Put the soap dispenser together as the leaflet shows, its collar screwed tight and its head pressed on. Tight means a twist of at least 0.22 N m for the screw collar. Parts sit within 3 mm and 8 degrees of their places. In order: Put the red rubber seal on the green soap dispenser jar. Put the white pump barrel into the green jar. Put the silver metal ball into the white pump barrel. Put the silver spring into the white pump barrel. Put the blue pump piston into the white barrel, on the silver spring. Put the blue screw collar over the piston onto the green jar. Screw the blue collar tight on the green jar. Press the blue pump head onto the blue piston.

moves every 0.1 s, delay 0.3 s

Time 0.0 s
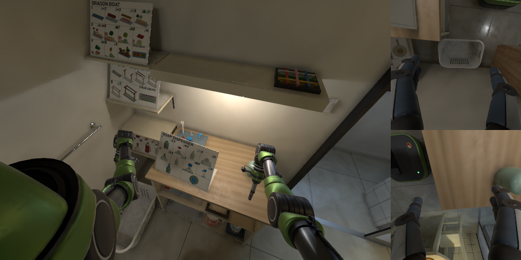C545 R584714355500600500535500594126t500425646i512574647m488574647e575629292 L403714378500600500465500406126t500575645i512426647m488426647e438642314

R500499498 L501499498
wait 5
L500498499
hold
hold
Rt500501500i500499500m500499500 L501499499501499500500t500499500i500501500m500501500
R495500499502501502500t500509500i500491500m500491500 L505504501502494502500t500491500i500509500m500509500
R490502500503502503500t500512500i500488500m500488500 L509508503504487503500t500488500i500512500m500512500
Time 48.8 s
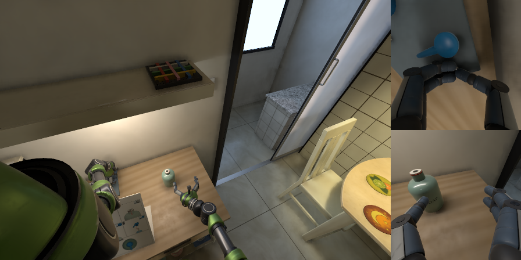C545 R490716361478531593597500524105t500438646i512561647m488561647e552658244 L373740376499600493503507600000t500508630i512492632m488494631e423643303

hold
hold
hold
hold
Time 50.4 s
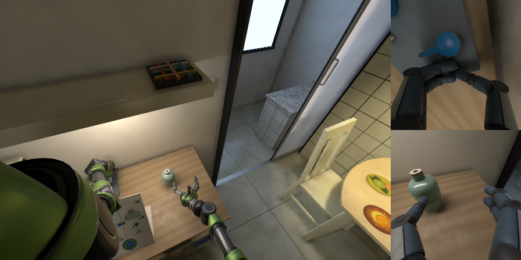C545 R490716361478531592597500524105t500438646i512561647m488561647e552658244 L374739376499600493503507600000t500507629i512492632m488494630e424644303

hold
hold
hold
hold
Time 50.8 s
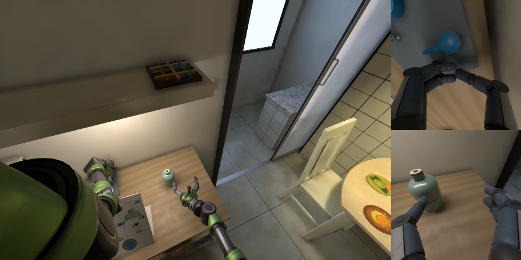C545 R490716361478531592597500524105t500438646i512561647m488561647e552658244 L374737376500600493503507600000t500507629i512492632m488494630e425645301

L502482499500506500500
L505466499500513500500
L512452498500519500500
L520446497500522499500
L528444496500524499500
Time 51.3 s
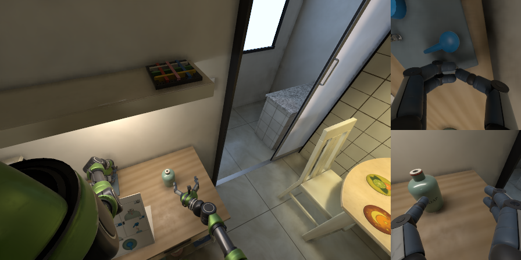C545 R490716361478531592597500524105t500438646i512561647m488561647e552658244 L374733376499600493508507599000t500507629i512492632m488494630e426646300

L535444495500525499500
L541447495500526500500
L546449496500526500500
L551452496499526500500
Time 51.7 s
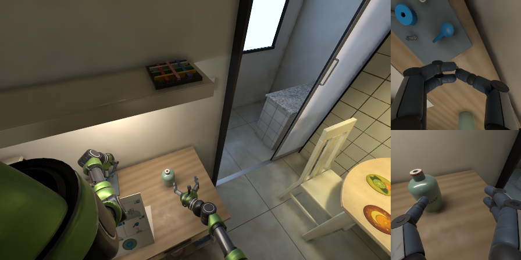C545 R490716361478531593597500523105t500438646i512561647m488561647e552658244 L379718376498600494529507596000t500507629i512492632m488494630e429649296

L555455496499526499500t500499500i500503497
L558459496499525499500
L560464496499525499500
L563468495499525499500
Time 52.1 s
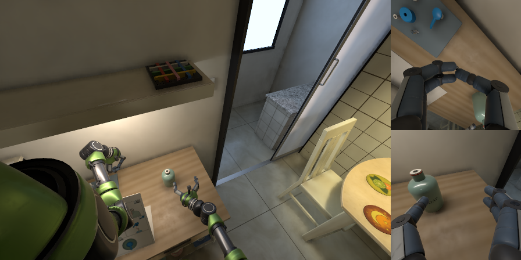C545 R490716361478531593597500523105t500438646i512561647m488561647e552658244 L393703375495600495554507584000t500507629i512492632m488494630e436653293

L565473494499526499500t500499499i500501501m500501500
L567480493499526499500
L567486494500526499500
L567493494500525499500
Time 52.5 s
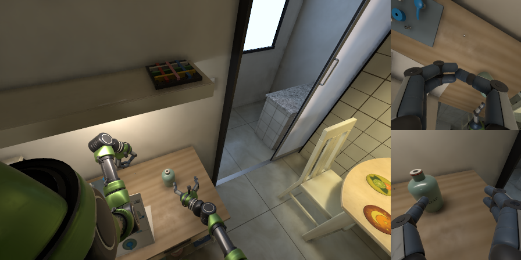C545 R490716361478531593597500523105t500438646i512561647m488561647e552658244 L414690374494600496577507564000t500507629i512495629m488494630e443655291

L566499495500525499500
L565509495500525499500
L564518496500525500500
L560528496500525500500
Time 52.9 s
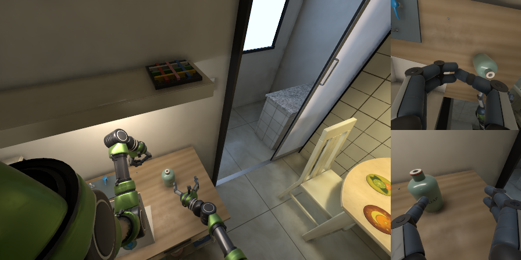C545 R490716361478531593597500523105t500438646i512561647m488561647e552658244 L432687373493600497590507544000t500506629i512495630m488495630e447656289

L554534496500524500500
L544538497500522499500
L533536498500518499500
L521530498500513499500
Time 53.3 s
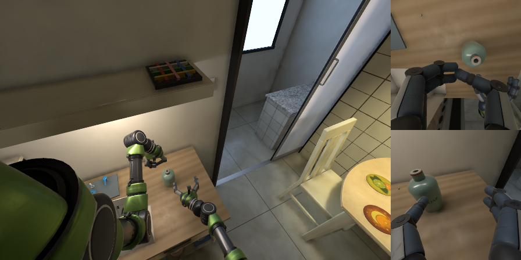C545 R490716361478531593597500523105t500438646i512561647m488561647e551658244 L451693373492600499598508518000t500506629i512495630m488495630e453657288

L511521499
L505514499
L502509499
L501505499
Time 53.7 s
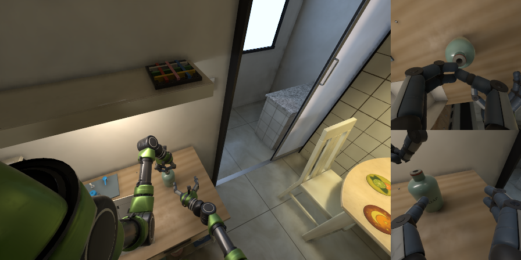C545 R490716361478531592597500523105t500438646i512561647m488561647e551658244 L461704373493600500600507499000t500506629i512495630m488495630e456658287

L500503499
hold
hold
hold
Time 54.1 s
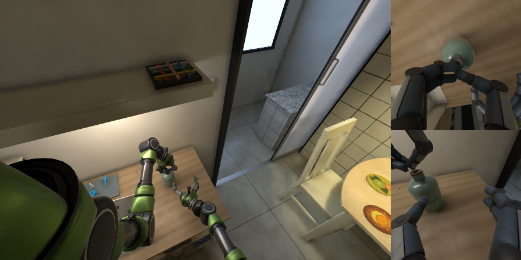C545 R490716361478531593597500524105t500438646i512561647m488561647e551658244 L462708373493600500600507497000t500506629i512495630m488495630e456658287

hold
L495490500500494500500
L487482502500488500500t500502500i500498500m500498500
L474482507500482500500t500505500i500495500m500495500
L463488511500478500500t500505500i500494500m500494500
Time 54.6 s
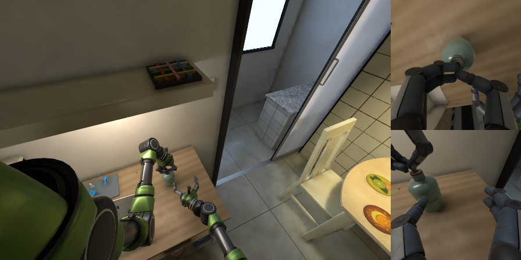C545 R490716361478531592597500524105t500438646i512561647m488561647e551658244 L462708373493600500600507498000t500506629i512495630m488495630e456658287

L454496514500475500500t500504501
L448503515500474500500
L446508516500473501500
L445512517500473501500
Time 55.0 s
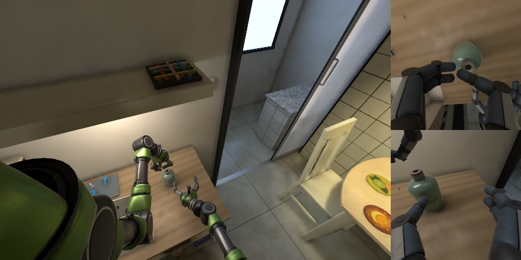C545 R490716361478531593597500524105t500438646i512561647m488561647e551658244 L454703375494600499598506516003t500511629i512491630m488490630e454657288

L446516516501473501500
L447519515501473501500
L449523514501473501500
L450526514501473501500
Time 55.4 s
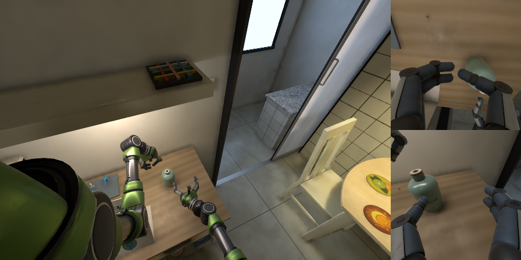C545 R490716361478531592597500524105t500438646i512561647m488561647e552658244 L437706380494600496590507544006t500512630i512489630m488489630e450656291

L453531513501473501500
L457537512501474501500
L463543510500474500500
L469546508500474501500
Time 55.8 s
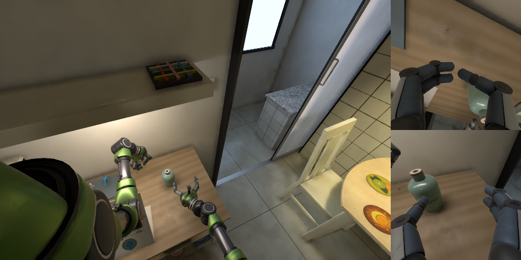C545 R490716361478531592597500524105t500438646i512561647m488561647e552658244 L419715386496600495571507571006t500512630i512489630m488489630e443653296

L478544505501477501500
L486539502501480501500
L493530500501487501500
L497521499
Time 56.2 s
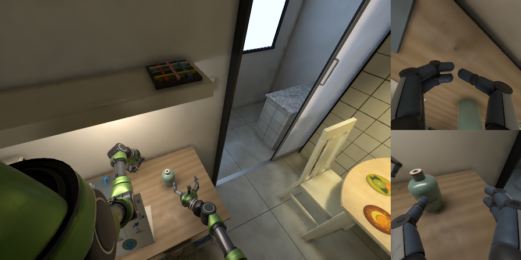C545 R490716360478531592597500524105t500438646i512561647m488561647e552658244 L408729389497600493549507587006t500512630i512489630m488489630e438649302

L499513499
L500508499501499500500
L501505499
hold
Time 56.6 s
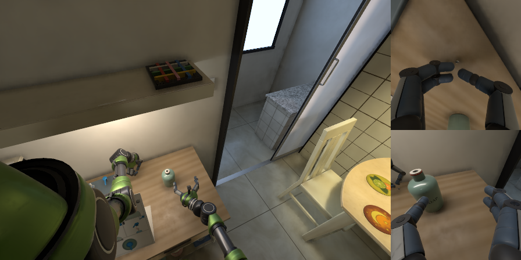C545 R490716360478531592597500524105t500438646i512561647m488561647e552658244 L406737389498600493538507592006t500512630i512489630m488489630e437648305

hold
hold
hold
L500503499
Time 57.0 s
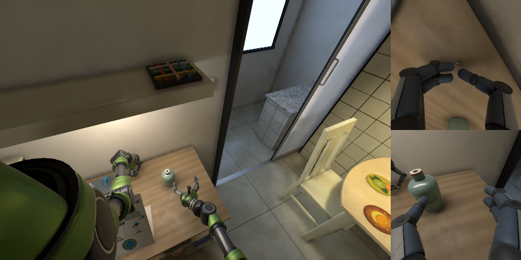C545 R490716360478531592597500524105t500438646i512561647m488561647e552658244 L406739389498600494538507592006t500512630i512489630m488489630e437647305

L500506499
L500508500
L500508499
hold
L501503498
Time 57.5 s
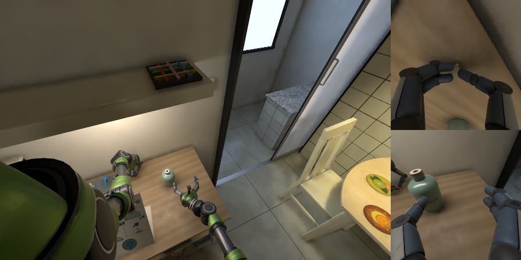C545 R490716361478531593597500524105t500438646i512561647m488561647e552658244 L406740389498600494538507592006t500512630i512489630m488489630e436647306

L501501498
L500500499
L500501499
hold
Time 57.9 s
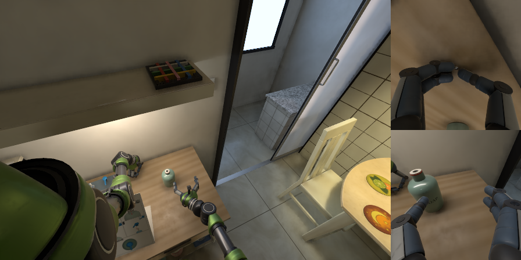C545 R490716360478531592597500524105t500438646i512561647m488561647e552658243 L406743389498600494538507592006t500512630i512489630m488489630e435646307

L500501499
hold
hold
hold
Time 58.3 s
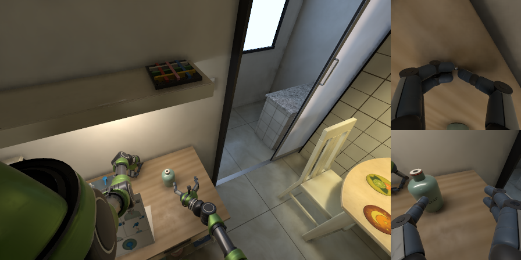C545 R490716361478531593597500524105t500438646i512561647m488561647e552658244 L406743390498600494538507592005t500512629i512489630m488489630e435645308

Lt500497501i500504500m500504500
Lt500496500i500505500
Lt500496500m500505500
Lt500501501i500500499m500505500
Lt500499500i500501499m500500499
